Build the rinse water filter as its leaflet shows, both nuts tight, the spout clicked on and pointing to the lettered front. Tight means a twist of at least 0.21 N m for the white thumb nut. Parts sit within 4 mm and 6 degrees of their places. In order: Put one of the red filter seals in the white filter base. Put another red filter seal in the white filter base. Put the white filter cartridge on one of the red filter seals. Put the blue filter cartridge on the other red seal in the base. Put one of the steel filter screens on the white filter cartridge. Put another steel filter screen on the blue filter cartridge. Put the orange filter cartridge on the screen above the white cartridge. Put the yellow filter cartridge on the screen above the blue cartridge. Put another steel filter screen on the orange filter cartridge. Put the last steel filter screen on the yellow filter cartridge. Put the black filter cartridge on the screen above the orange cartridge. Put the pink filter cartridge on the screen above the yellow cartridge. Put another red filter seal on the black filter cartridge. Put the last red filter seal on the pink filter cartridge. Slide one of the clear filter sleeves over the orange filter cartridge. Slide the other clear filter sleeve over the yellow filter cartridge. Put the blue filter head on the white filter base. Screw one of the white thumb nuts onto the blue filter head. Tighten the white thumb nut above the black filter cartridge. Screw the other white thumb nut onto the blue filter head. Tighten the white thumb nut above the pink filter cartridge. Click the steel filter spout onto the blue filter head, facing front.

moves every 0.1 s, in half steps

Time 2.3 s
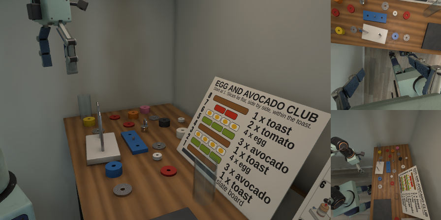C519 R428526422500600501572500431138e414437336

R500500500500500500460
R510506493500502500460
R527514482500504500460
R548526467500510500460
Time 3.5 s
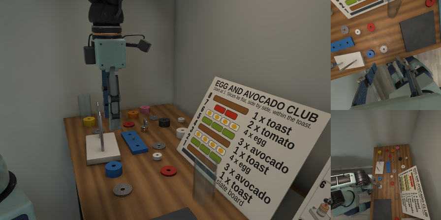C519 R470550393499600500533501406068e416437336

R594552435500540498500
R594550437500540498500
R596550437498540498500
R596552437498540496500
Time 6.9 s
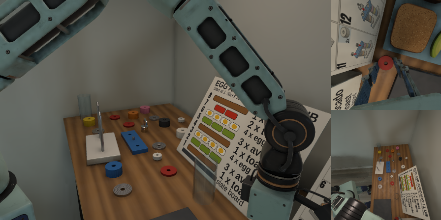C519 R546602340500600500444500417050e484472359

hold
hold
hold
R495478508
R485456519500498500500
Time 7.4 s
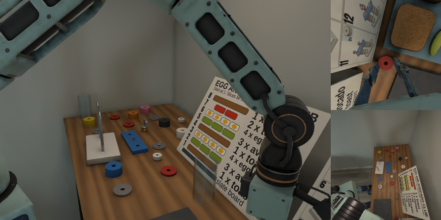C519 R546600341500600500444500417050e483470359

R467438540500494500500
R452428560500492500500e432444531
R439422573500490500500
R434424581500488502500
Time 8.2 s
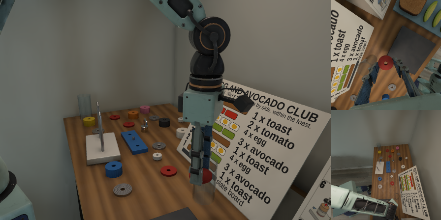C519 R518569375501600500462500408050e449448366

R421468598500478502500
R421478598502478502500
R419482600500476502500
R417482600500474502500
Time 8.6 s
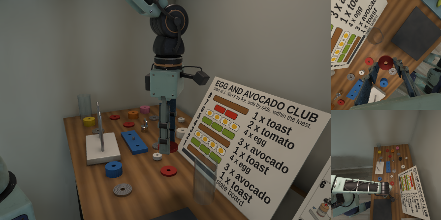C519 R500564397501600499479499402050e436443365

R419482598500476502500
R419480598502476502500
R419480602502474502500
R419482602500476502500
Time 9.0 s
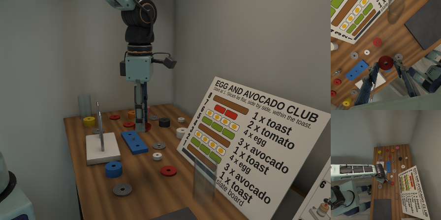C519 R481560419500600500498500400050e430442365

R419482602500476500500
R419482600502476500500
R417482600502478502500
R419484600500480502500
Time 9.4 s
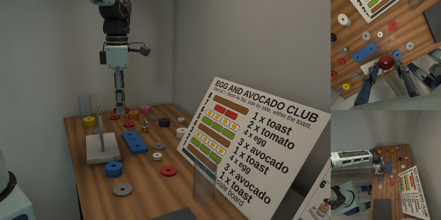C519 R465556438500600500513500401050e426443372

R419488600500482500500
R419494600502482500500
R424500594502484502500
R434502583502488502500e480528552
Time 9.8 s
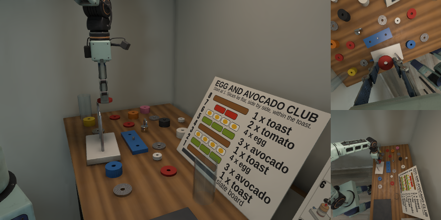C519 R447555460500600499526499404050e422448383

R448504564502492500500
R463506543502494500500
R483504521
hold
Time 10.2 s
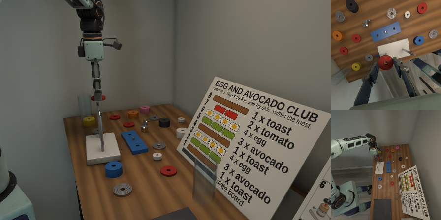C519 R439556470500600500531500405050e419453390

hold
hold
hold
R498506496
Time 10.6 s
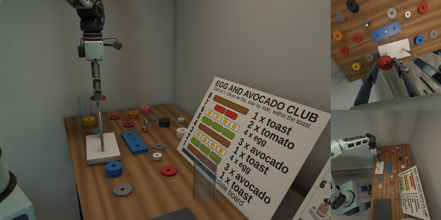C519 R439556470500600500531500405050e419453390

R498512494
R498516496
R498518500
R500522500
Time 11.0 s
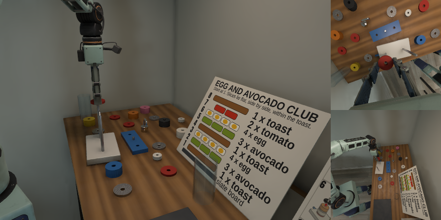C519 R438560469500600500531500405050e419453391

R500528500
R500540500
R500554500
R500574500
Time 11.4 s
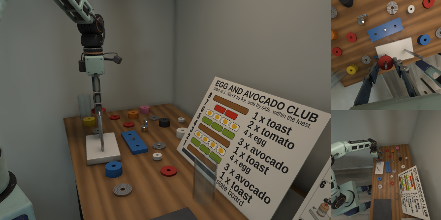C519 R438570469500600500531500405050e420455394

R500590500
R500590500
R502580500
R502560500
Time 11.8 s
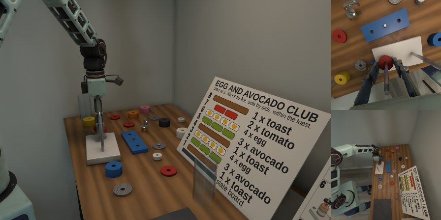C519 R438589469500600500531500405050e421462402

R500542500
R500518500500500500500
R500504500
hold
R500500500
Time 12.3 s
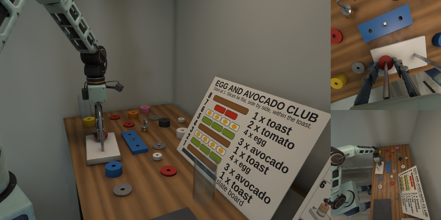C519 R438593469500600500531500405050e421465405

R500500500500500500518
hold
hold
hold
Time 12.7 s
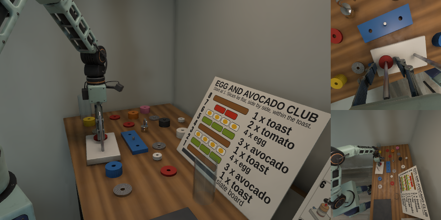C519 R438593469500600500531500405068e421465405

hold
hold
R514484495
R529468490
R557460480
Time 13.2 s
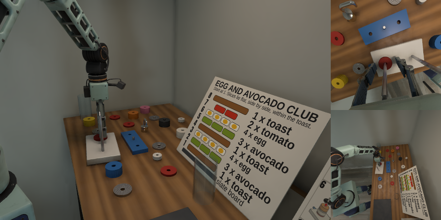C519 R440590468500600500531500405068e422463403

R580462472
R599468461
R607476450
R606486440
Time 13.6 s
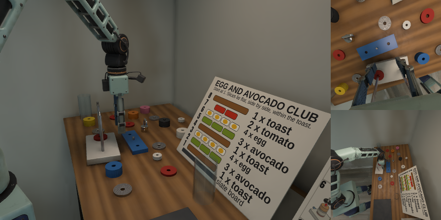C519 R459582461500600500531500405068e431459396

R604494434
R599500429
R595504423
R587516420
